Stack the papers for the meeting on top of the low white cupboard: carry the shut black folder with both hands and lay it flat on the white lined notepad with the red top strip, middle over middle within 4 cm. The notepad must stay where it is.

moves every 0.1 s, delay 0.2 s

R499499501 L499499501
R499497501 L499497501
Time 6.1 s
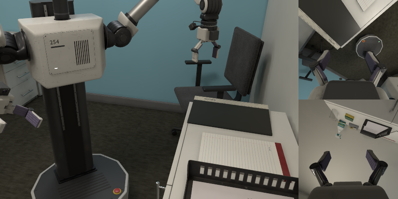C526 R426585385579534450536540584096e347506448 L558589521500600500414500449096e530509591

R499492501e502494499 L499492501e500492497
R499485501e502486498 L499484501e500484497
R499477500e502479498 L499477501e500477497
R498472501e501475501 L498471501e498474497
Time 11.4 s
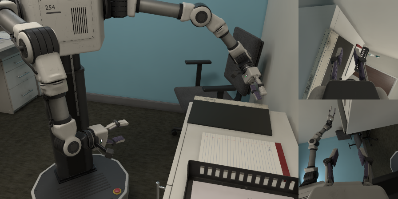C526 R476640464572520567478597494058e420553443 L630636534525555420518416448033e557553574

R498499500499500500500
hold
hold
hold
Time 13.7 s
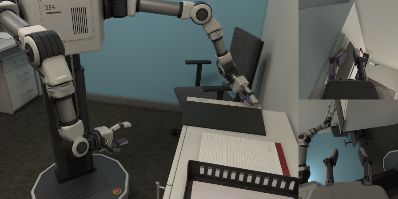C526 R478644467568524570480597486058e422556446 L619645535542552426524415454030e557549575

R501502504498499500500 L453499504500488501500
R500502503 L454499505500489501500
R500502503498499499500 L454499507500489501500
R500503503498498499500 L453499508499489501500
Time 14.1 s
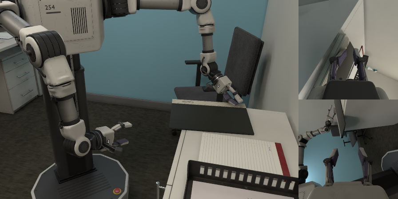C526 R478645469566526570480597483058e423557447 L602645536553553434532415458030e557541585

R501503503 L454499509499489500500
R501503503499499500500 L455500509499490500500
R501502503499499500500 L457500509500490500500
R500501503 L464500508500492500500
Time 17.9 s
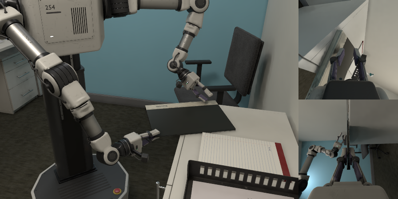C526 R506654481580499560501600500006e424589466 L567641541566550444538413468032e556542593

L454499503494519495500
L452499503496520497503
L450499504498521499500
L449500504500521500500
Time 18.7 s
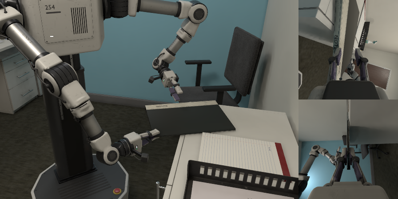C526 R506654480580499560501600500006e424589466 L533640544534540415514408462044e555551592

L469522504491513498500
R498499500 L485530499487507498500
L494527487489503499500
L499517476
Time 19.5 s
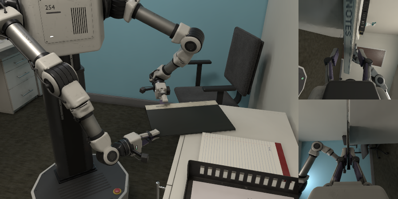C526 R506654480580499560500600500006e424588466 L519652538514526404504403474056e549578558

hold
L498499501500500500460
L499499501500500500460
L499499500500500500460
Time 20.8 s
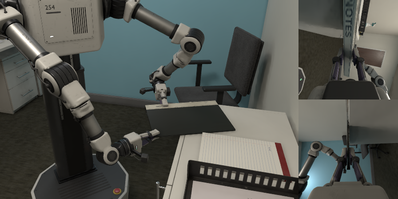C526 R506654480580500560500600501006e424588466 L519652536515526404504403475025e548578556

hold
hold
L499500500
L500500501
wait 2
L499500500
hold
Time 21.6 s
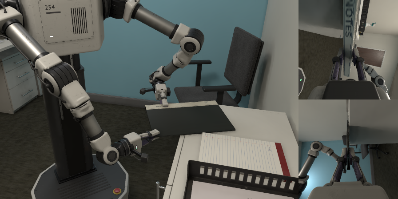C526 R506655480580500560500600500006e424588466 L520652537515525404504403475025e548578556

R498494500 L498496500501500499500
R498488501500500499500 L498488500
R496479497500501498500 L498478496501501498500
R492472490500502498500 L497472489501502498500
R490472486499503498500 L496472484501503498500
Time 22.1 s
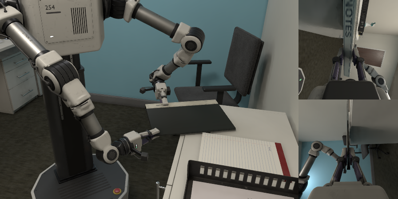C526 R506652480580499560500600501006e425586465 L520650536515525404504403475025e549577557

R490477486499502499500 L496478484501503499500
R493485490499501499500 L497486489
R496492496 L498494494500501500500
L499498499
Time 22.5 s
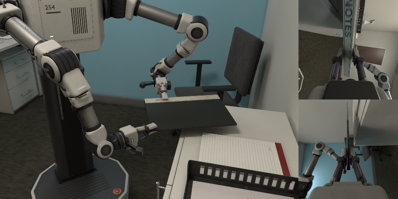C526 R503643475583498556501600501006e428574460 L519641531512526404501403474025e554565563

R498498501
hold
hold
hold
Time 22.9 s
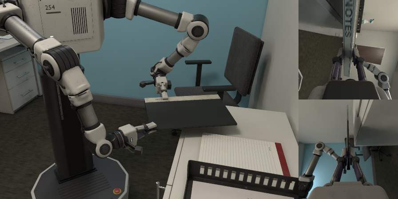C526 R503642475583499556501600500006e428571459 L519640530511525404502403475025e554563563

R499498491500501499500 L503499490501502499500
R500498481500503499500 L507499478501504500500
R500497468499505499500 L511498463501506500500
R501496461499506500500 L513497455501506500500
R502496456499507500500 L516497450501507499500
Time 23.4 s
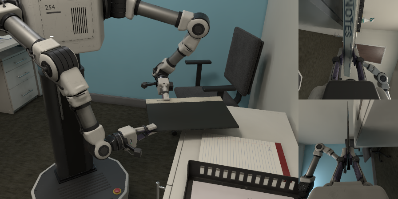C526 R503642470584498554501600501006e427572458 L521640525508525403501403475025e555561562

R503497456499507500500 L517498450501507499500
R505497457499508501500 L519499450501508500500
R506497459499508502500 L520500452501507501500
R507499462499507502500 L519501455501507501500
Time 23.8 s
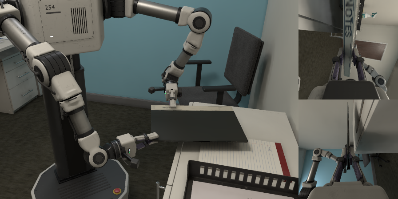C526 R504642453589499546501600500006e423574453 L527640506498525403500403475025e554554551

R506501466500506502500 L517503460502506501500
R504505475500505503500 L512508470502504502500
R502507485500503504500 L506512481501502503500
R500508493499502504500 L502512491501501503500
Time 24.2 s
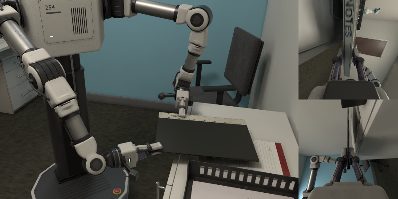C526 R507642439592502538497600501006e418580452 L535641490488525404501403475025e551549539

R499506497499501503500 L500509495502501502500
L499505498
L498502500
hold
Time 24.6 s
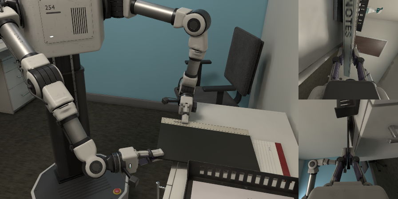C526 R508645435593507536492600501006e416585453 L536645486485525404505403474025e548553534

R499498502500501500500
hold
hold
hold
R499496502496500503514 L497499500504500495514
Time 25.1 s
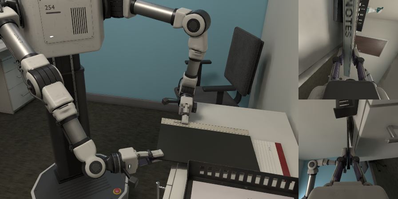C526 R508646435593507536492600501006e416586453 L536645486485525404504403474025e548553534

R500495502492500506517 L497499499506500491500
R500495502491500511500 L497498499509500491500
R500499502492500515504 L498499499512500495500
R500499502493500517500 L498499498513500497503
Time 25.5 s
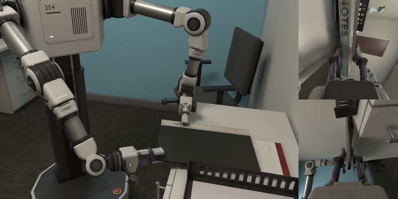C526 R508645435593512535488599497023e418580451 L536645485487529405499404471039e548551533

R500500502493500517505 L498499498514500498506
R500500502494500517500 L498500497513500498500
R501500502494499518506 L499500497513500499505
R502501503493499518500 L498500496513500499500
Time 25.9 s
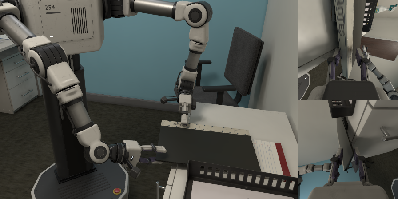C526 R509645436588533533469594488033e423565450 L536645484489544411494410457045e548543533

R502501502493500518508 L498500496514500498505
R502501503493500517500 L498501496514500498500
R501500502494500516500 L498501497513500498500
R497500501495500511500 L499500502508500499500
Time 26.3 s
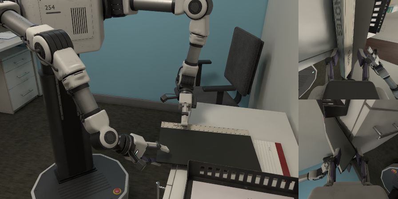C526 R510647436578555530449584480047e428556452 L536646483490558419493419442055e547536532

R492499498 L499500508
R486499497 L500499513501500500500
R484498495 L501499517
R481498495 L501499519
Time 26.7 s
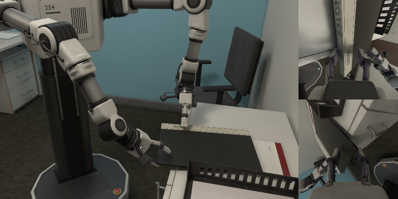C526 R510647436569568526437574476047e431550454 L536646483491568427491426433055e546531530

R480498494 L501497518500500501505
R480496494 L497484511502499507500
R480493493501500499500 L492469502504498513509
R480490493501500498500 L484463493507500516500
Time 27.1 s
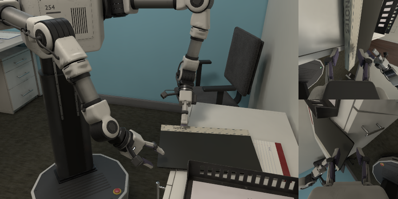C526 R504647434569568526437574476047e429547452 L536646490491568427492427433058e550531537

R480490492 L477467489510503514505
R481490492501500498500 L473477486514507510500
R481491492 L471485485516509506504
R481491492501499498500 L470493485516511502500
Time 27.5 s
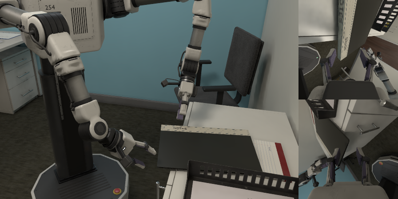C526 R497644431570566526438575476047e426543448 L532635489479571433504432427072e550520543

R482490492 L470498486516511499504
R481490493501500498500 L470502486517511497500
R481490493 L470505486517510495504
R481490493501500498500 L470508486516509494500
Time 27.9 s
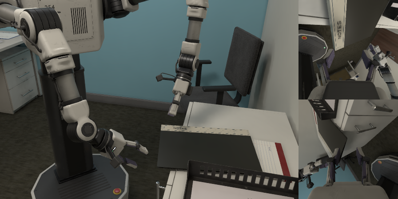C526 R490641427571564527440576477047e423539445 L521632483468582452497448414080e539511528

R481490492 L469511486516508493504
R481490492501499498500 L469514485517506493500
R481490493 L469518485518502494500
R481491493501500498500 L473520488517497495500
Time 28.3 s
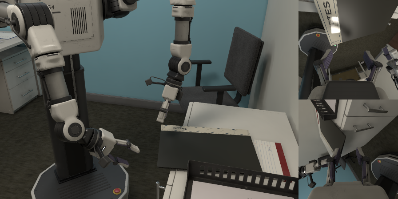C526 R484638424573563527441578478047e419535441 L511635477470592475483469407088e521508507

R482491493 L480519491516493496500
R486492495 L489514496512492497500
R490494497500500499500 L496509499508492497500
L499504501
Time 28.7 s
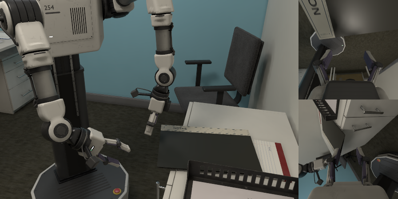C526 R477634421574561528443580479047e414532438 L501642472477597497482492402088e502513493

hold
hold
hold
hold
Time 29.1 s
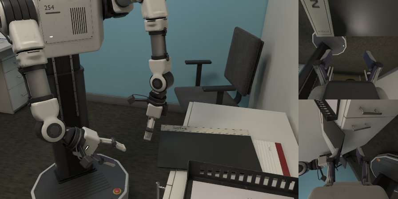C526 R474633420575560528444580479047e412530436 L500645472479598502489500401088e499516491

hold
L499499502
hold
L499499502
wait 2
L501505499
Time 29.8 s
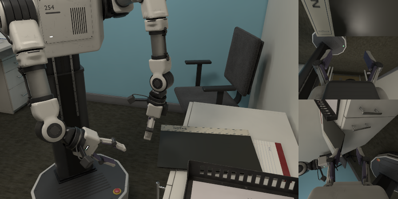C526 R474633420575560528444580479047e412531436 L500645472479598502489500401088e499516491

L504512496500499500500
L508518493
R500499501 L512519491500498500500
L516514494500499500500
L520508497
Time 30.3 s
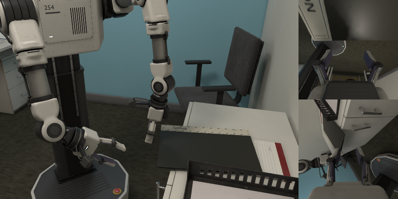C526 R474633420575560528444580479047e412531436 L502649470479598502490500401088e501520490

L526502500499502500500
L531500501499503500500
L536499501500503499500
L538499502500503499500
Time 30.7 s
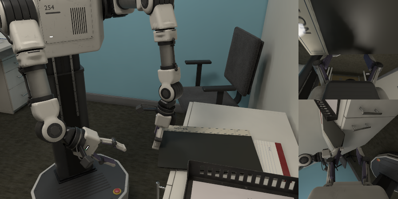C526 R474633420575560528444580479047e412530437 L509653468478598502490500401088e507526492

L539499502500504499500
L538499502500504500500
L536499501500504499500
L532499501500503499500
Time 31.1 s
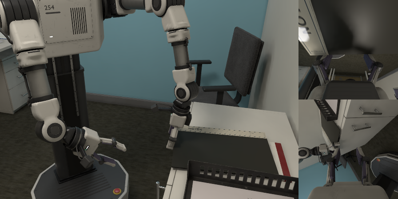C526 R474633420575560528444580479047e412530437 L523653469478598503485500401088e516529497

L524499501500503499500
L515498501
L500495503
L486489505
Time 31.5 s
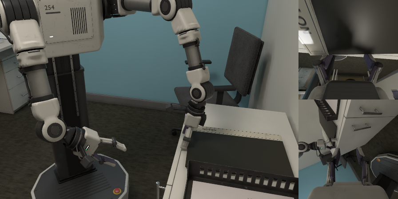C526 R474633420575560528444580479047e412530437 L536653469479598504481500402088e522533501

L474480506
L469472507
L467467507
L469467507
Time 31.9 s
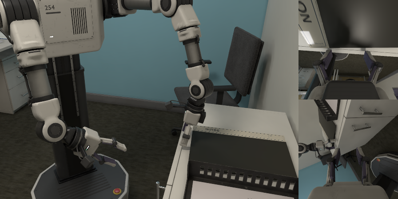C526 R475633420575560528444580479047e412530437 L533649470479598504480500402088e521528501

L475472506
L481479505
L489489503
L495495501
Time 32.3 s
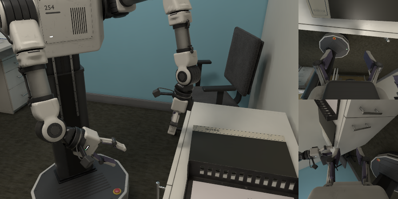C526 R474633420575560528444580479047e412531437 L522638473480598504480500402088e515514500

hold
hold
hold
hold
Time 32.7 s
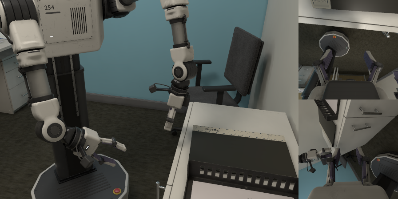C526 R474633420575560528444580479047e412531437 L520635473479598504480500402088e513511500

hold
hold
hold
hold
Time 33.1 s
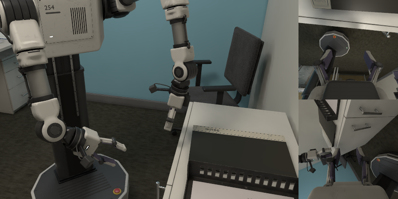C526 R474633420575560528444580479047e412530437 L520635473479598504480500402088e513511500

hold
hold
hold
hold
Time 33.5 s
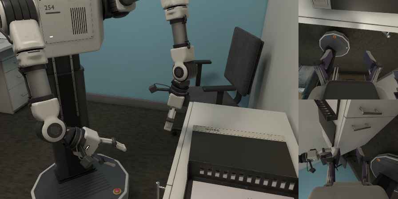C526 R474633420575560528444580479047e412530437 L520635473479598504480500402088e513511500

done
